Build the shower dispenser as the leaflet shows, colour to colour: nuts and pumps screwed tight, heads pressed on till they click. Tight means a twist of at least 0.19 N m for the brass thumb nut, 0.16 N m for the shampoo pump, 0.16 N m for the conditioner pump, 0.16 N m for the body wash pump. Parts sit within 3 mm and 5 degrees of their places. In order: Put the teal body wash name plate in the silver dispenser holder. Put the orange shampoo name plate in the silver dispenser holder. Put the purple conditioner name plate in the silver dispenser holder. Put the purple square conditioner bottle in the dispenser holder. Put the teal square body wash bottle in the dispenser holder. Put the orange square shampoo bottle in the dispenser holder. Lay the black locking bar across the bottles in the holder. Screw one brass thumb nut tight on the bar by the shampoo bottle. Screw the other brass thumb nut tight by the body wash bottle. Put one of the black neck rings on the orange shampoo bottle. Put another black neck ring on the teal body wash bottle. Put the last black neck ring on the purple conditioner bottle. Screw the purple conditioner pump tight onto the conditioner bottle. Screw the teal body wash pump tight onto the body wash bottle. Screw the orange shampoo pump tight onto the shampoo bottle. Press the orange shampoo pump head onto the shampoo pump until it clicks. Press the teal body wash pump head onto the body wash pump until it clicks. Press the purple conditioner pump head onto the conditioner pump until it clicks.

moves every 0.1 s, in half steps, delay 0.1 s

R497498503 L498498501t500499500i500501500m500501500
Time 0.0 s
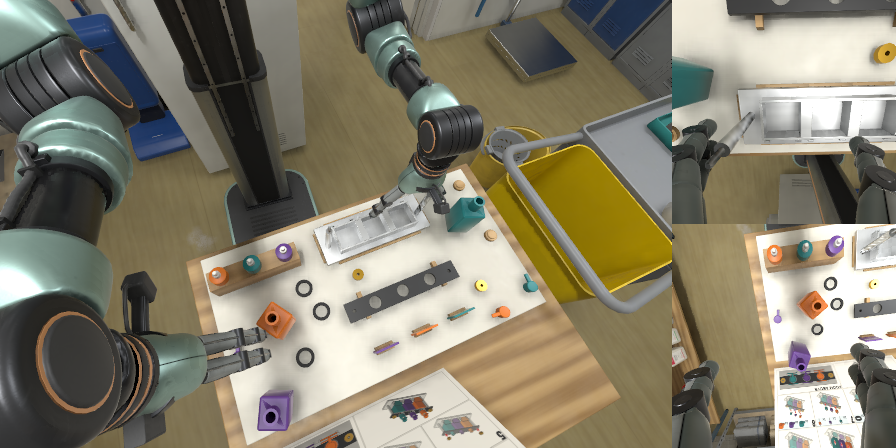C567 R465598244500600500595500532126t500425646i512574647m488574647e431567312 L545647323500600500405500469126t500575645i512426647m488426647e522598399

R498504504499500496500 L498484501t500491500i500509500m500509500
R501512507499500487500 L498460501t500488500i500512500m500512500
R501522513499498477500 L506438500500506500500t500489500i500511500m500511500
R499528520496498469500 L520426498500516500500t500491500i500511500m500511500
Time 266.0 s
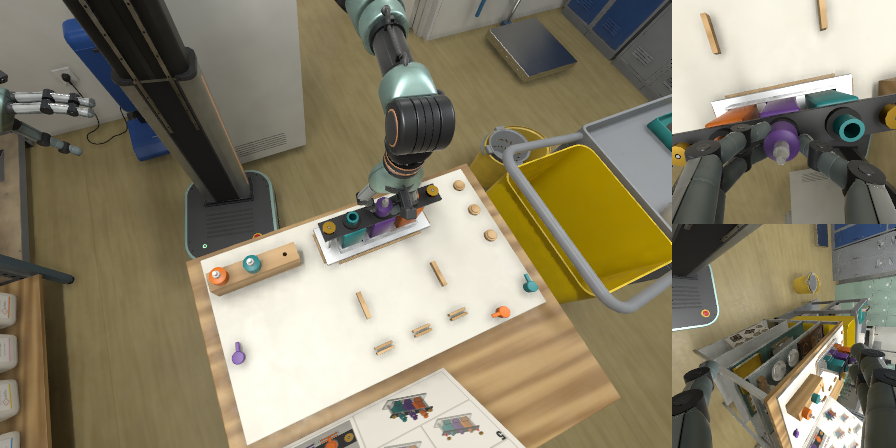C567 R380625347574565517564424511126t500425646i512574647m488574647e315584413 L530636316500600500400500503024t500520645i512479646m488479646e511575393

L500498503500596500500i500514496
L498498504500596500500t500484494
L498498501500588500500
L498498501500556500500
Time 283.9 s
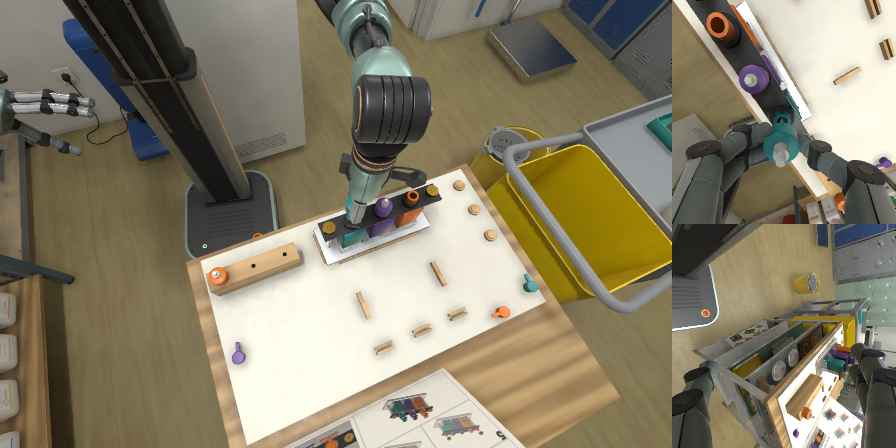C567 R380625347574565517564424511126t500425646i512574647m488574647e315584413 L515621309496600500479499402024t500520645i512480646m488478646e508578386

L498472501
L498474501
L498484501
hold
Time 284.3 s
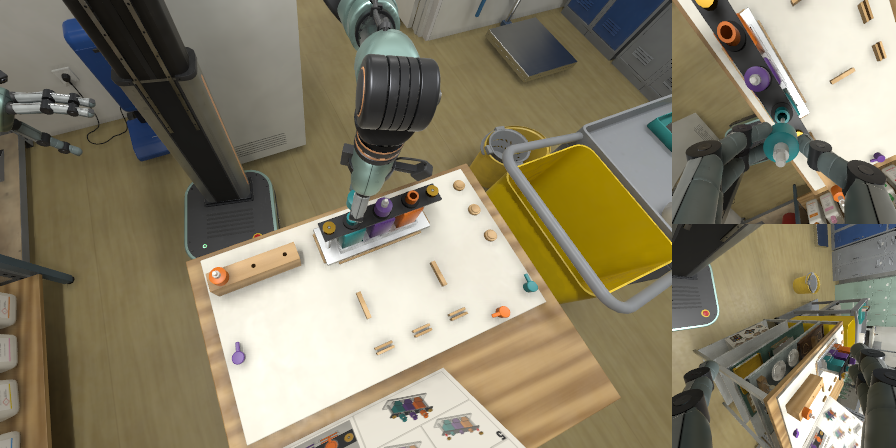C567 R380625347574565517564424511126t500425646i512574647m488574647e315584413 L515616309496600500479499402024t500520645i512480646m488478646e510576386

hold
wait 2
L497496503
L496496501
hold
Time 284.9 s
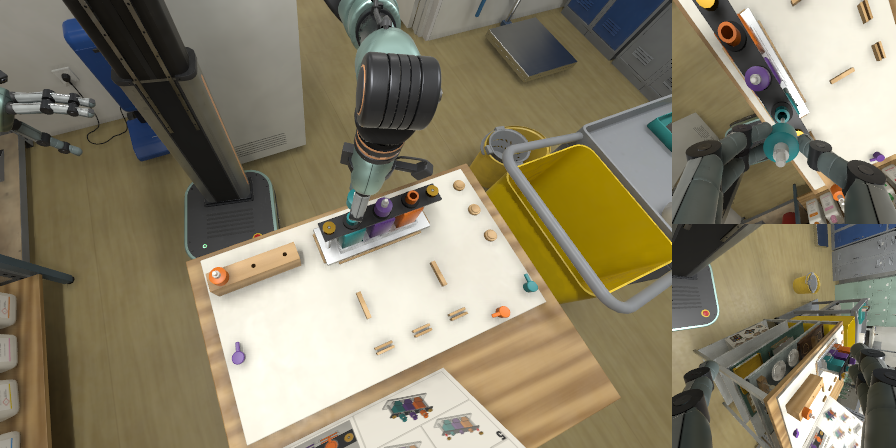C567 R380625347574565517564424511126t500425646i512574647m488574647e315584413 L515616309496600500479499402024t500520645i512480646m488478646e510576386

hold
hold
L498516501
L500534503
L500548503
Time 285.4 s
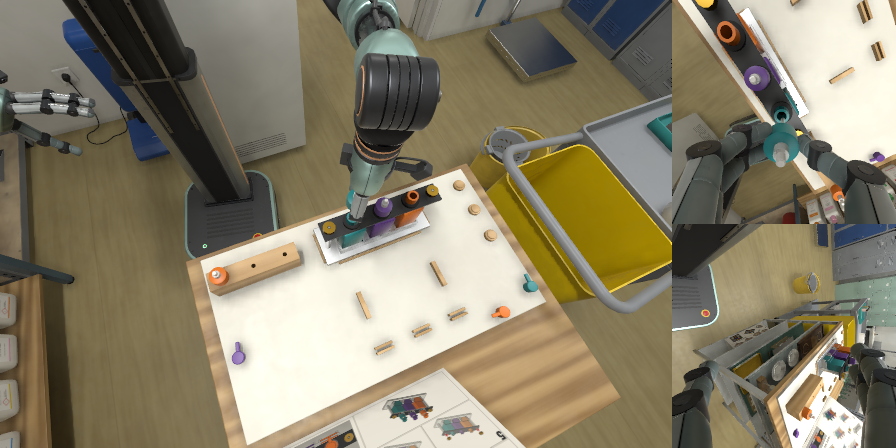C567 R380625347574565517564424511126t500425646i512574647m488574647e315584413 L515617309496600500479499402024t500520645i512480646m488478646e509577386

L498550501
L498546501
L498538501
L497526503
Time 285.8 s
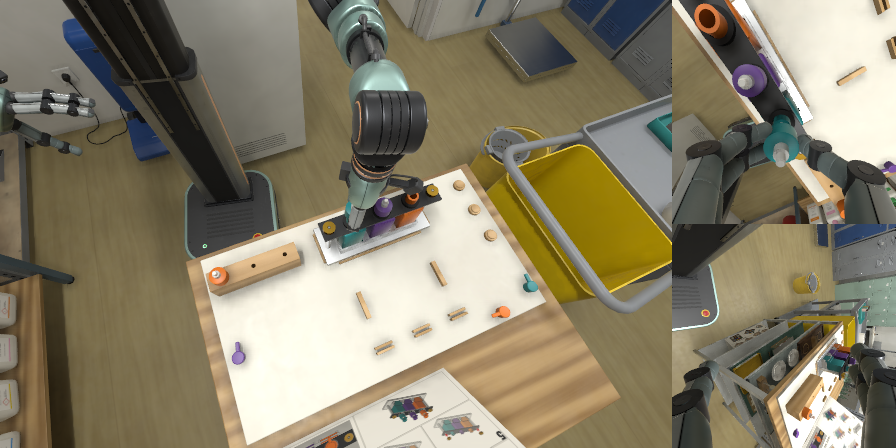C567 R380625347574565517564424511126t500425646i512574647m488574647e315584413 L515629309496600500479500402024t500520645i512480646m488478646e504581386

L497516503
L498510501
L498510501
hold
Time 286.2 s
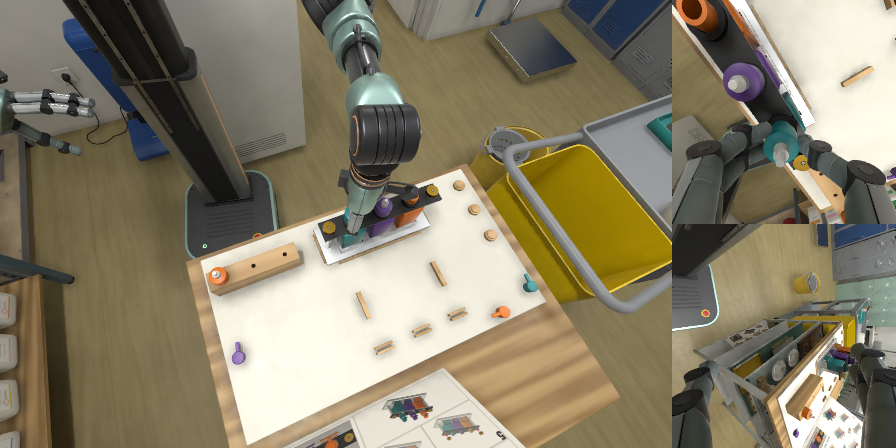C567 R380625347574565517564424511126t500425646i512574647m488574647e315584413 L515633309496600500479499402024t500520645i512480646m488478646e503582386

hold
hold
L496498501499544496500
L493500501498590494500
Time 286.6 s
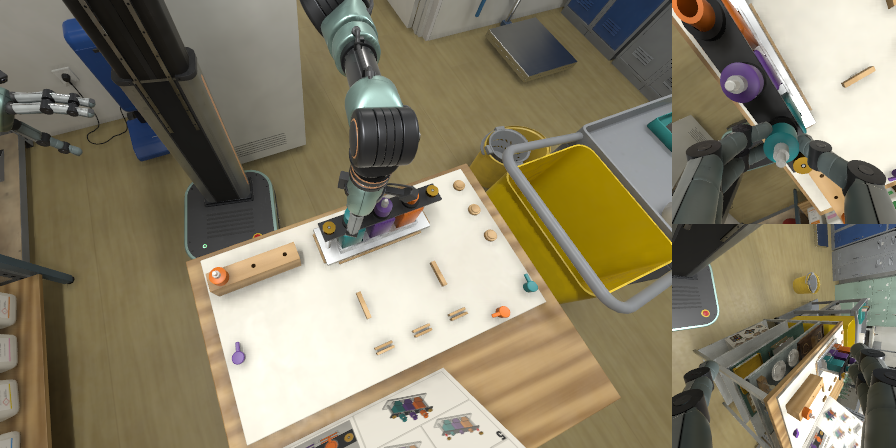C567 R380625347574565517564424511126t500425646i512574647m488574647e315584413 L515633309497600500468499405024t500520645i512480646m488478646e502583386

L493500501499612496500
L494500502499610498500
L494500502500614500500
L494500505500610500500
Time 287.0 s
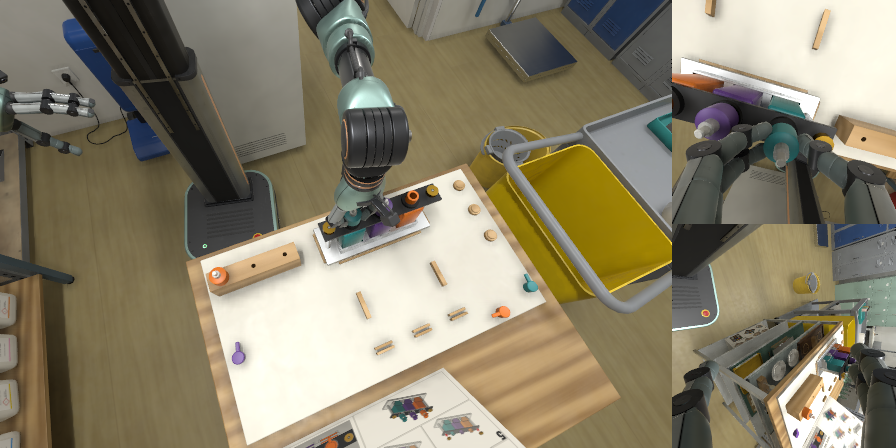C567 R380625347574565517564424511126t500425646i512574647m488574647e315584413 L514633309500600501408500460024t500520645i512480646m488478646e501584386

L494500505500610500500
L494500505500612500500
L495500507500614500500
L495500507498612501500
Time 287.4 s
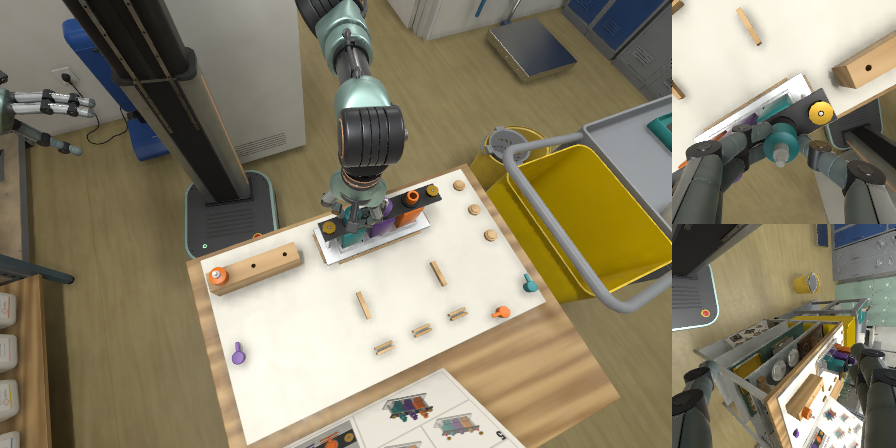C567 R380625347574565517564424511126t500425646i512574647m488574647e315584413 L514633309501600500408500539024t500520645i512480646m488478646e500584387

L498500507501612502500
L498500507501612502500
L498500507500610500500
L501500507500612500500
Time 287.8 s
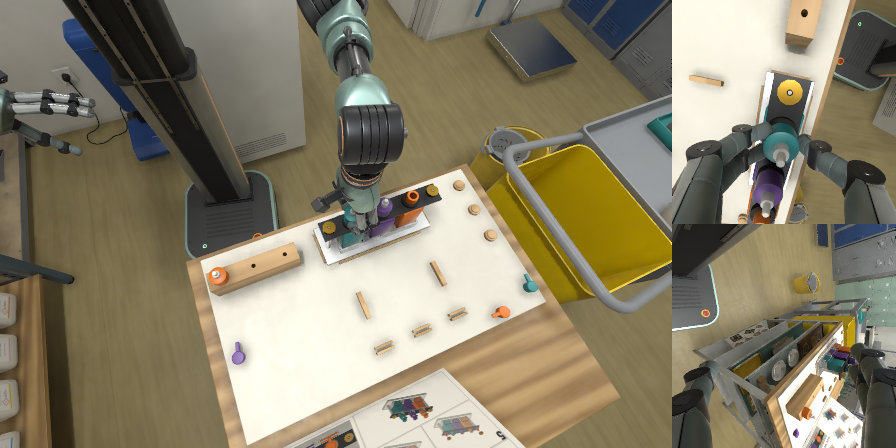C567 R380625347574565517564424511126t500425646i512574647m488574647e315584413 L514634310501600500467500595024t500520645i512480646m488477645e501584388

L501500507500610500500
L502500506500612500500
L502500506500610500500
L504500505502612499500
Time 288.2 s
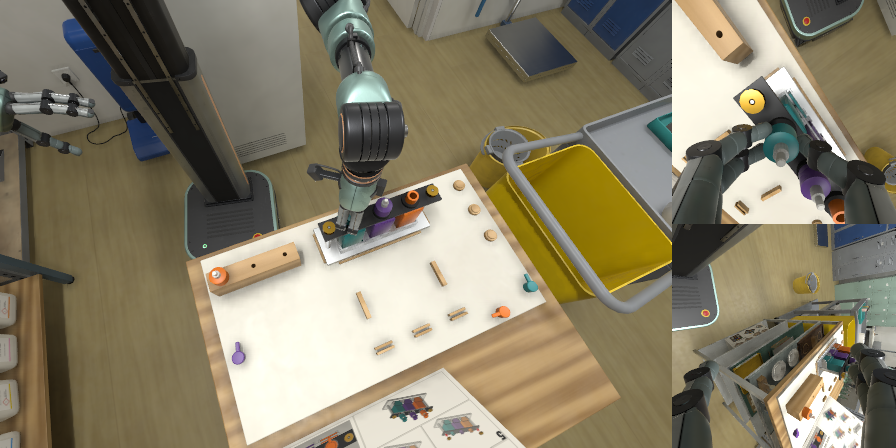C567 R380625347574565517564424511126t500425646i512574647m488574647e315584413 L514634311500600499537500593024t500520645i512480646m488477645e502583389

L503500503502612499500
L503500503500612500500
L504500502500610500500
L503500500502612499500
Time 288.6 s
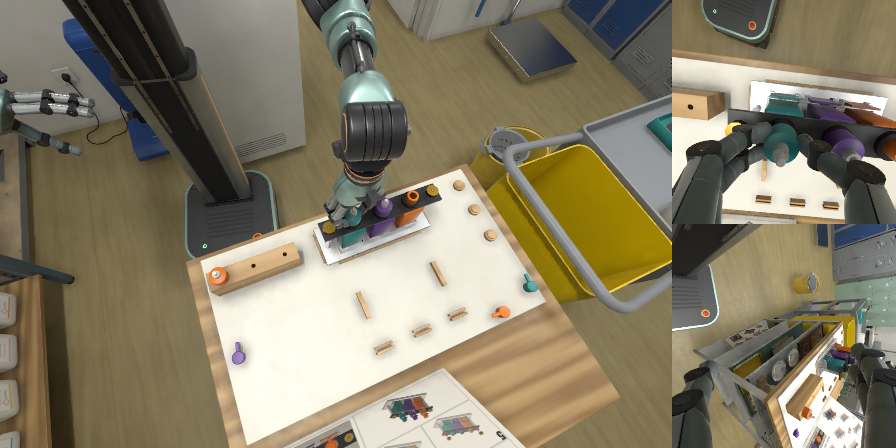C567 R380625347574565517564424511126t500425646i512574647m488574647e315584413 L515634311500600499594500535024t500520645i512480646m488477645e502583389

L502500499502612499500
L502500499500612500500
L502500499500610500500
L500500497500610500500
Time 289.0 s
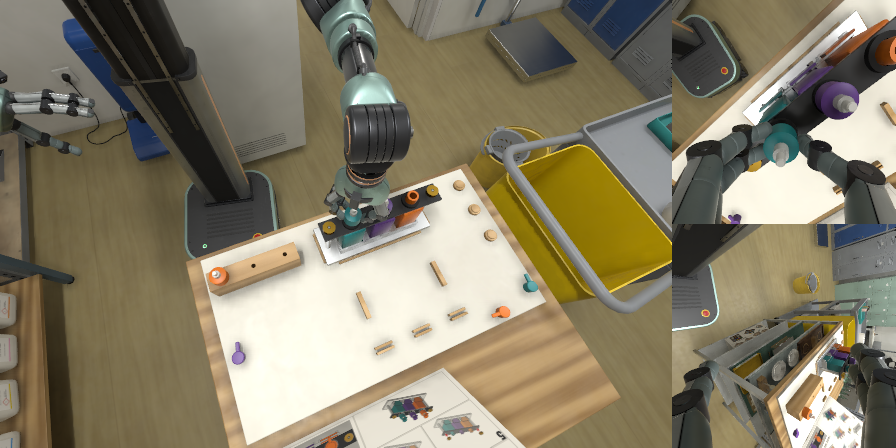C567 R380625347574565517564424511126t500425646i512574647m488574647e315584413 L515634310500600500584500446024t500520645i512480646m488477645e502583388

L497500497500612500500
L497500497500606500500
L497498500500564500500
L498498501
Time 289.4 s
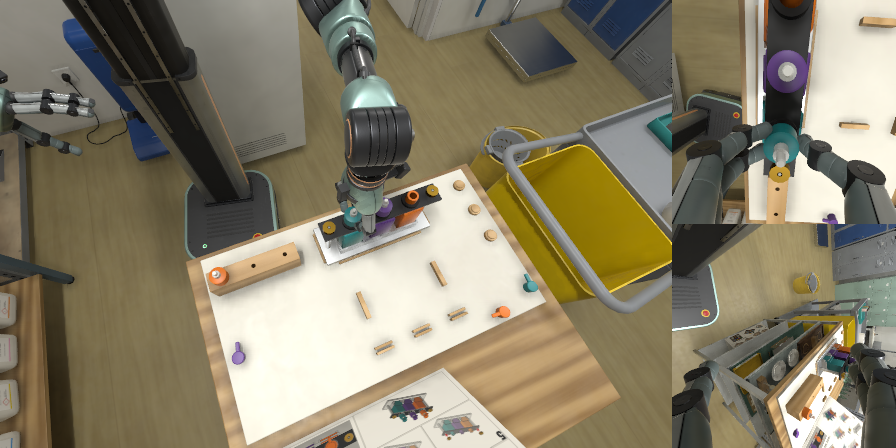C567 R380625347574565517564424511126t500425646i512574647m488574647e315584413 L515634309499600500531500405024t500520645i512480646m488477645e502583387

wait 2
Lt500493498i500505499m500508498
Lt500500499i500501500m500501500
Lt500502500i500498500m500498500
L498500501500492500500t500502500i500497500m500497500
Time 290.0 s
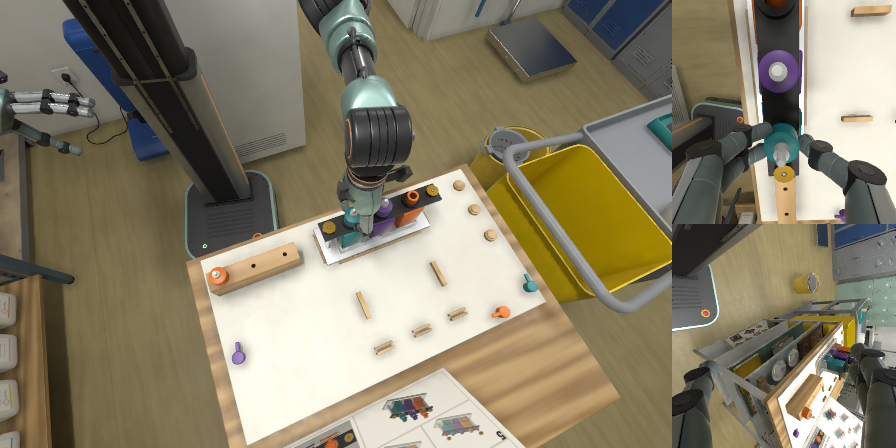C567 R380625347574565517564424511126t500425646i512574647m488574647e315584413 L515634309499600500530500405027t500522645i512480646m488477646e502583387

L495500504500452500500t500502500i500496500m500497500
L493498504500412500500
L495496504499390498500m500499500
L497498503500386500500m500502500
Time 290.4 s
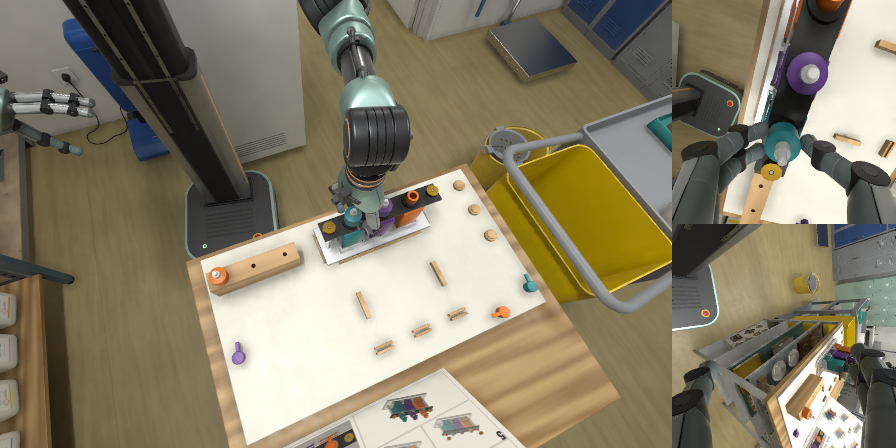C567 R380625347574565517564424511126t500425646i512574647m488574647e315584413 L515634310500600499575500434032t500524645i512476646m488474646e502583388

L498498504500386500500
L497498503500384500500
L498498501500388500500
L498498501500386500500m500501500
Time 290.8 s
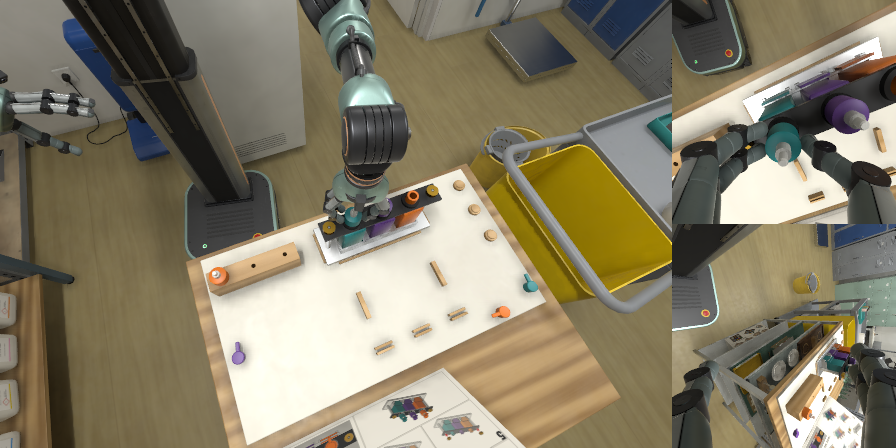C567 R380625347574565517564424511126t500425646i512574647m488574647e315584413 L515634310500600500599500511031t500525645i512476646m488476646e502583388

L497498503500384500500
L497498503500386500500t500501500
L497498503500388500500i500499500m500499500
L497498503500386500500t500502500
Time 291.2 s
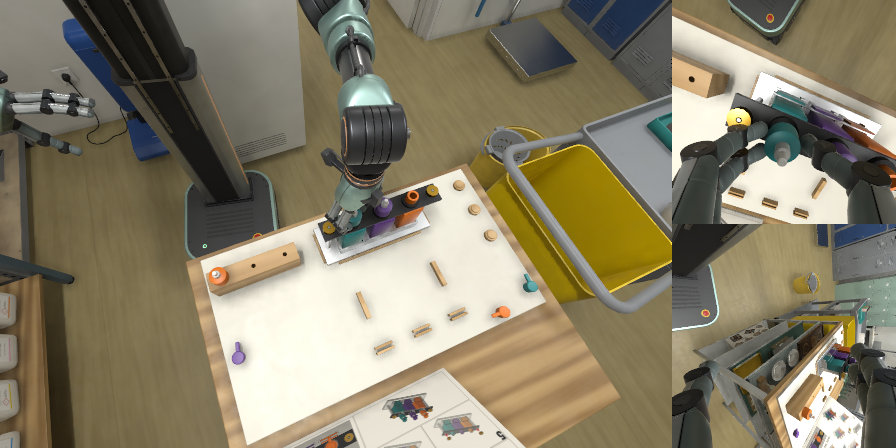C567 R380625347574565517564424511126t500425646i512574647m488574647e315584413 L515634310500600500566500576031t500525645i512476646m488476646e501583388

L497498503500386500500
L498498501500384500500i500499500m500499501
L498496501500386500500
L498496501500386500500
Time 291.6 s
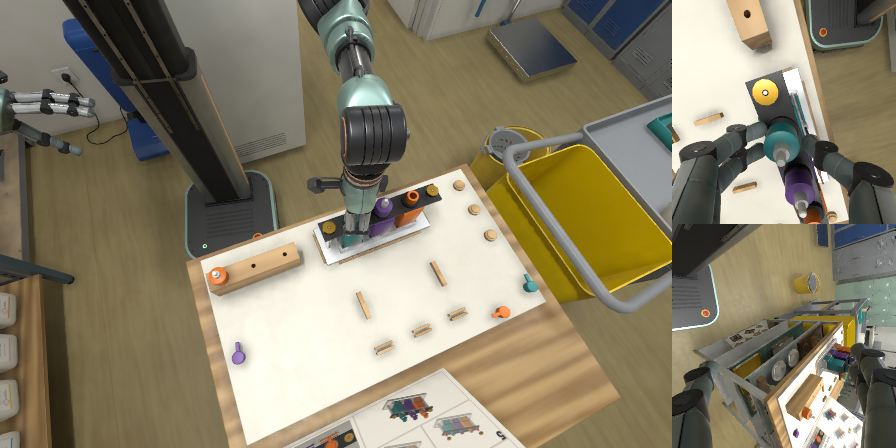C567 R380625347574565517564424511126t500425646i512574647m488574647e315584413 L514634310500600500477500597035t500527645i512475647m488475646e501584388

L497498500500384500500
L496498501500388500500
L496498501500384500500
L498498501500388500500
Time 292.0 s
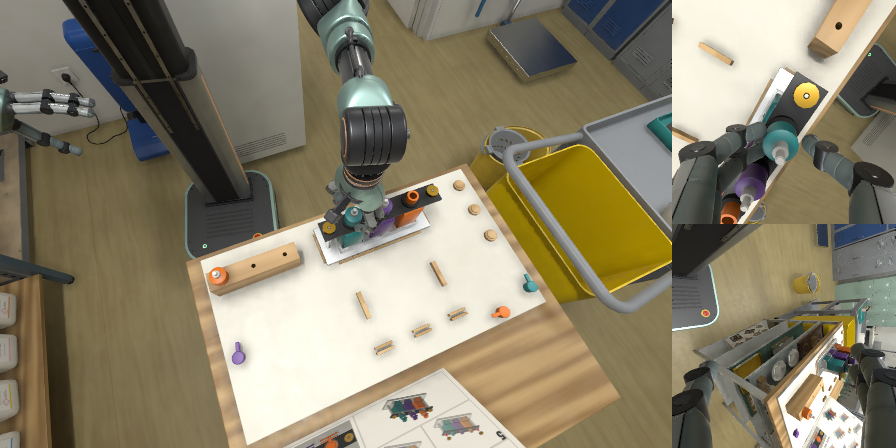C567 R380625347574565517564424511126t500425646i512574647m488574647e315584413 L514634310500600501412499547035t500527645i512475647m488475647e501584388

L500498500500388500500
L499498498500386500500
L497498500500384500500
L498498501502386499500
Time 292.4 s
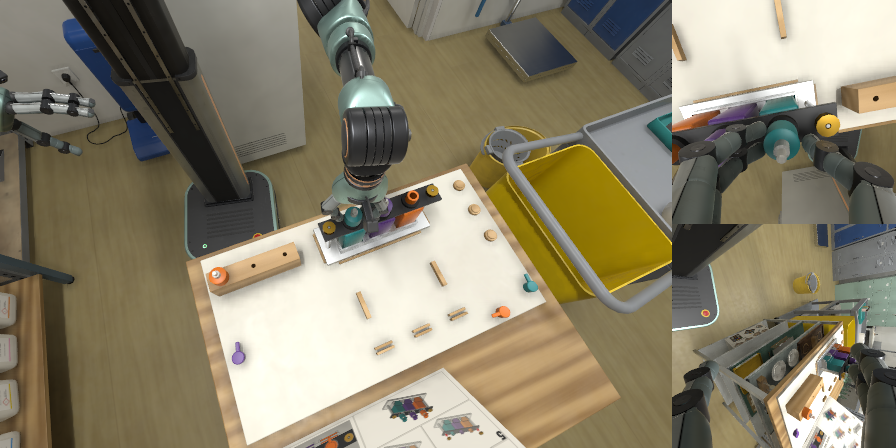C567 R380625347574565517564424511126t500425646i512574647m488574647e315584413 L514634310499600500406499465035t500527645i512475647m488475647e501584387

L498498501502386499500
L498498501500386500500
L500498500499386498500
L500498500499394498500m500499500
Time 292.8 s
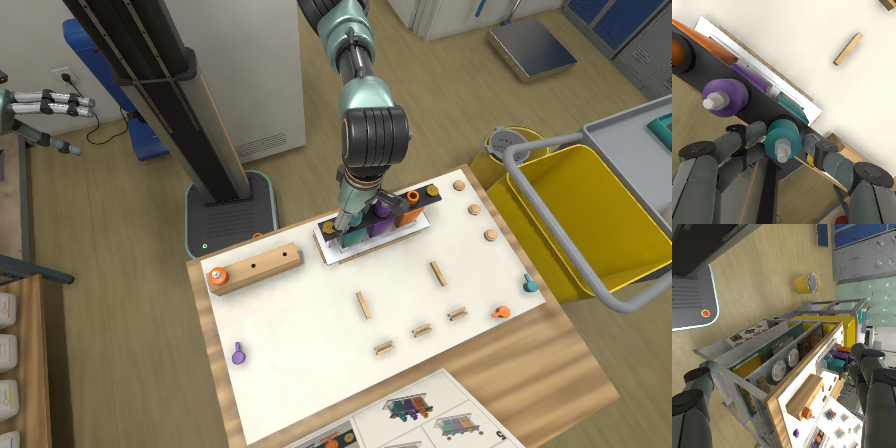C567 R380625347574565517564424511126t500425646i512574647m488574647e315584413 L514634309499600500463500407035t500527645i512475647m488475647e501584387

L498498501500432500500
hold
L498498501500496500500
hold
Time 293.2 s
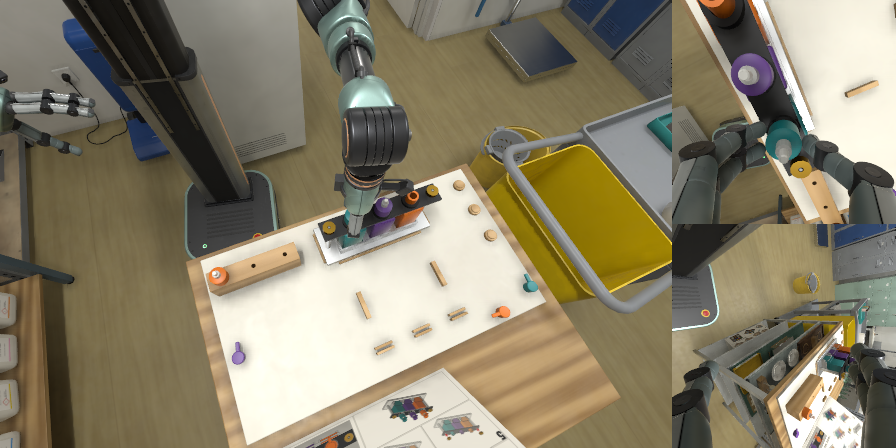C567 R380625347574565517564424511126t500425646i512574647m488574647e315584413 L514634309499600500493500400035t500527645i512475647m488474647e501584387

hold
Lt500496500i500504500m500504500
L498496504502500499500i500505500m500505500
Lt500496500m500505500
L498498501500506500500t500499500i500505500m500505500
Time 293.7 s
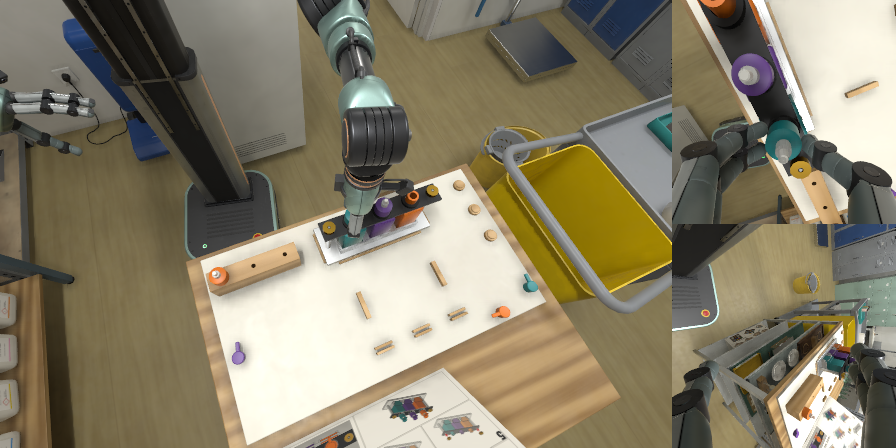C567 R380625347574565517564424511126t500425646i512574647m488574647e315584413 L514634310500600500493500400031t500524645i512477647m488476647e501584387

L498498501500546500500t500501500i500501500m500505500
L497498503500590500500m500505500
L497498503500612500500t500496499i500503499m500502499
L497498503499612498500t500489497i500507498m500503498
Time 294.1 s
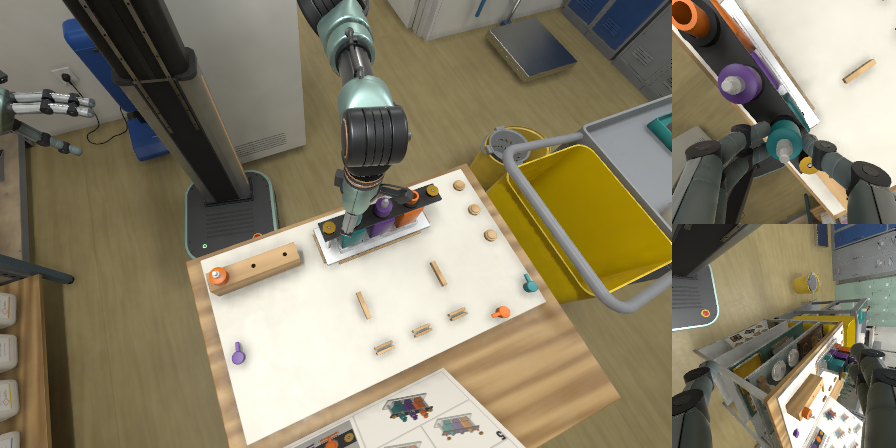C567 R380625347574565517564424511126t500425646i512574647m488574647e315584413 L514634310500600501461501408029t500526646i512478647m488481647e501584387

L497498503500612500500t500484495i500512496m500507497
L498498501500616500500t500483494i500514496m500510497
L498498501498616501500i500514495m500511496
L497498503498614501500
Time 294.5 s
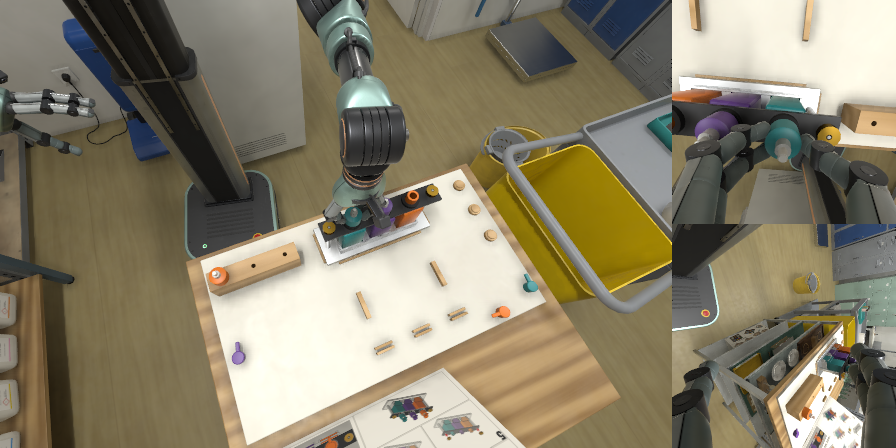C567 R380625347574565517564424511126t500425646i512574647m488574647e315584413 L514634310500600500402500478024t500522645i512479647m488482646e501584388

L498498504500614500500
L498498504500616500500m500510497
L497498503500616500500
L497498503500616500500
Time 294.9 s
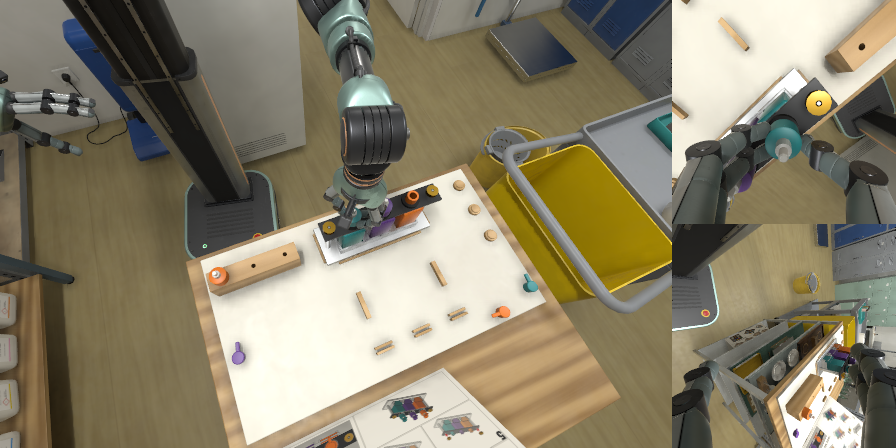C567 R380625347574565517564424511126t500425646i512574647m488574647e315584413 L514634310500600500413500549024t500522645i512479646m488482646e501584388

L497498503500614500500
L495498504500612500500
L495498504500616500500
L495498504501616502500
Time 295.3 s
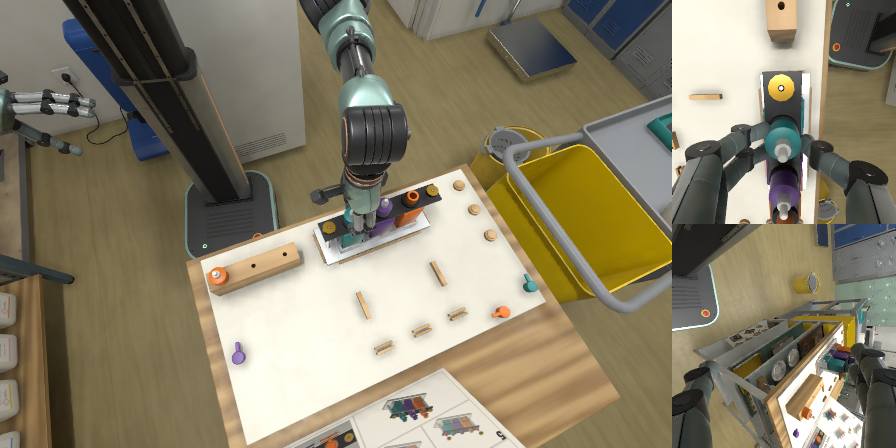C567 R380625347574565517564424511126t500425646i512574647m488574647e315584413 L515634310500600499490501600024t500522645i512479646m488482646e502583389

L495498504501614502500
L497498505500612500500
L497498505500614500500
L497498505502614499500
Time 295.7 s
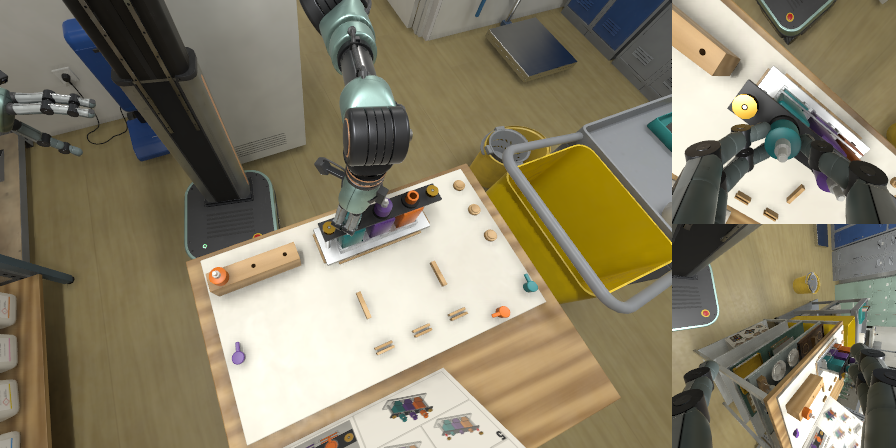C567 R380625347574565517564424511126t500425646i512574647m488574647e315584413 L515635310500600499567501574024t500522645i512479646m488482646e502583388

L497498505502616499500
L497498505500612500500
L497498505500614500500
L498498504502616499500
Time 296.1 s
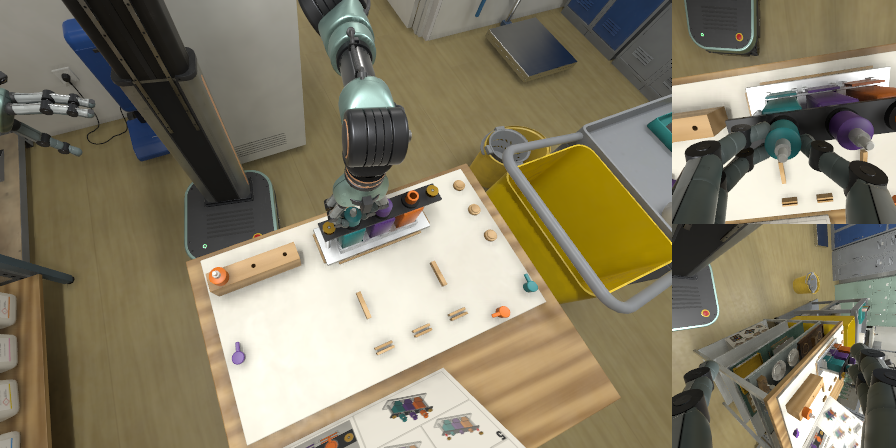C567 R380625347574565517564424511126t500425646i512574647m488574647e315584413 L515635309499600499600501498024t500522645i512479646m488482646e502583388

L498498504502614499500
L500498506500614500500
L500498506500614500500
L500498506502606499500
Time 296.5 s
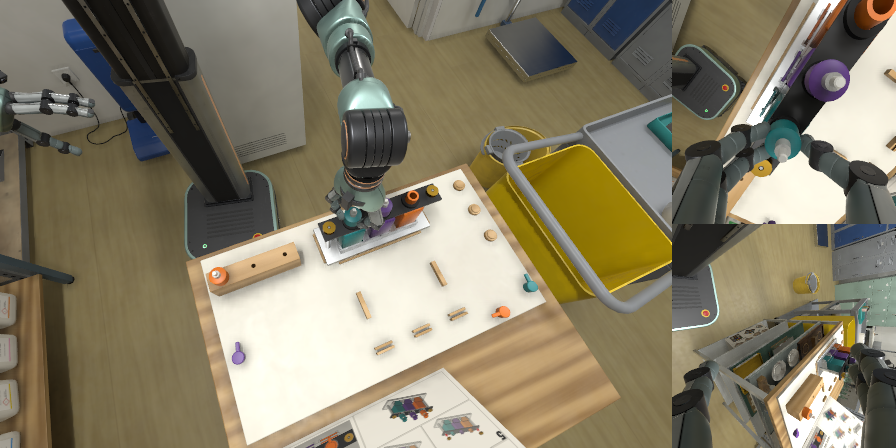C567 R380625347574565517564424511126t500425646i512574647m488574647e315584413 L514635309499600500564500423024t500522645i512479646m488482646e501584388

L501498504502566499500
hold
hold
hold
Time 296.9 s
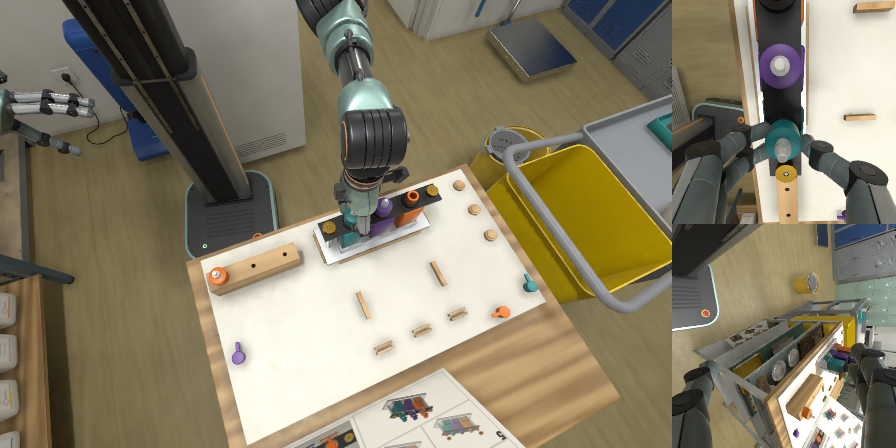C567 R380625347574565517564424511126t500425646i512574647m488574647e315584413 L514635309500600500529500404024t500522645i512479646m488482646e501584387

Lt500492498i500507498m500505498
Lt500501500i500501500m500501500
Lt500502500i500498500m500498500
L501498504500490500500t500502500i500497500m500497500
L500498503500452500500t500502500i500496500m500496500
L500498503500410500500
L500498503500392500500
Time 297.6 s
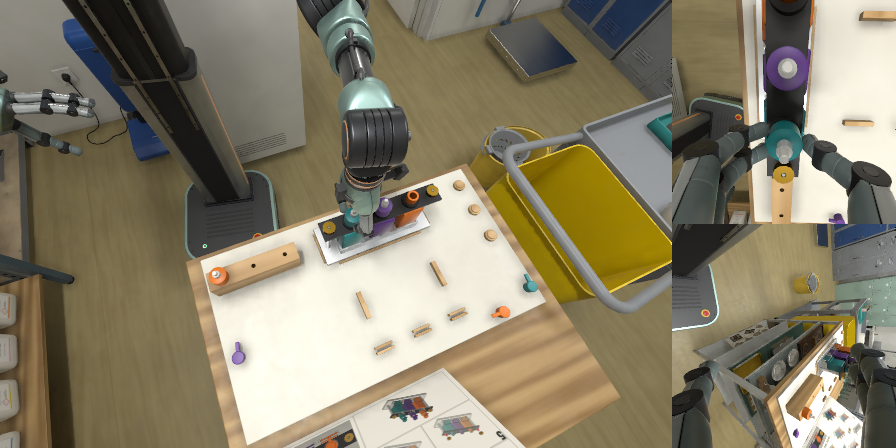C567 R380625347574565517564424511126t500425646i512574647m488574647e315584413 L515635310500600500551501414031t500526645i512476647m488479646e501584387

L500498503500388500500
L497498503500386500500m500497500
L497498503500384500500
L497498503500384500500
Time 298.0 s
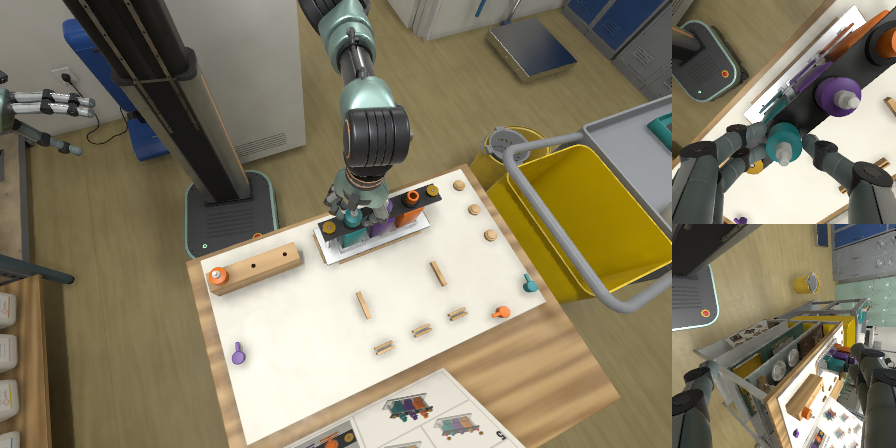C567 R380625347574565517564424511126t500425646i512574647m488574647e315584413 L515635310499600500598501479033t500526645i512475647m488476646e501583388

L500496503500384500500
L498496501500388500500m500499500
L497498503500386500500
L497498503500388500500
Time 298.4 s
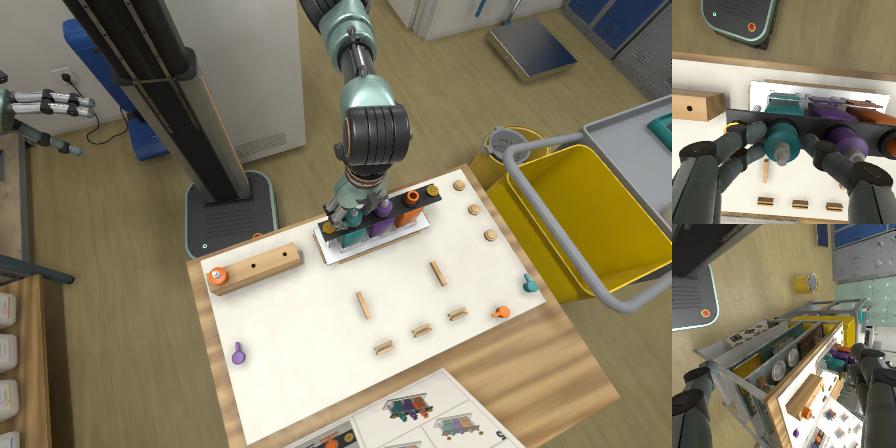C567 R380625347574565517564424511126t500425646i512574647m488574647e315584413 L515635310500600500579501561034t500526645i512475647m488475646e502583388

L497498503500388500500
L496498501500386500500
L496498501500386500500
L497498500500386500500
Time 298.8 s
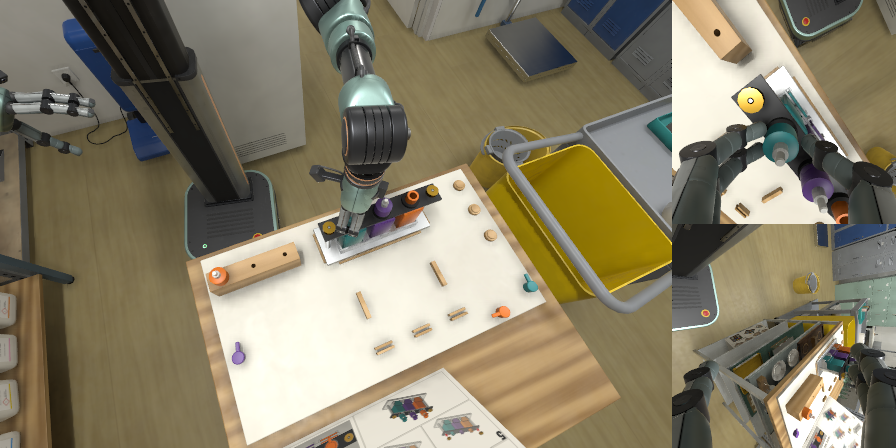C567 R380625347574565517564424511126t500425646i512574647m488574647e315584413 L514635310500600500518500598035t500526645i512475647m488474646e502583389

L498498501500386500500
L498498501500388500500
L498496501500388500500
L497496500500388500500
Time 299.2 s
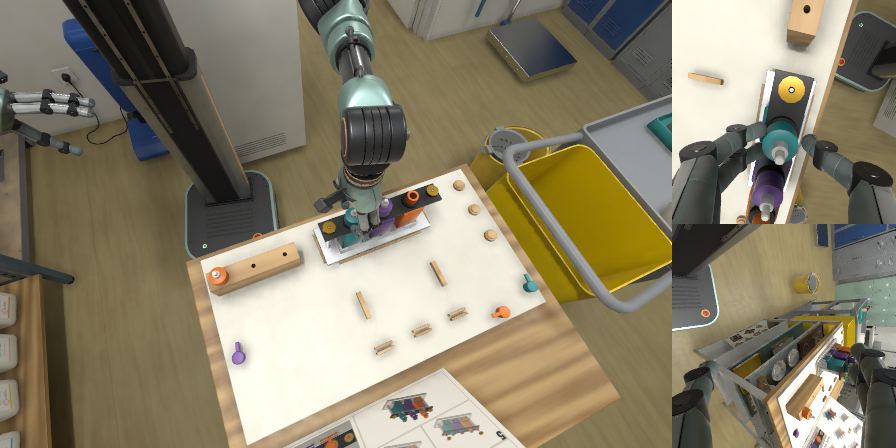C567 R380625347574565517564424511126t500425646i512574647m488574647e315584413 L514635310500600500430500572035t500526645i512475647m488474646e501584388

L497498500500388500500
L497498500500386500500
L498498501500386500500
L498498501500388500500
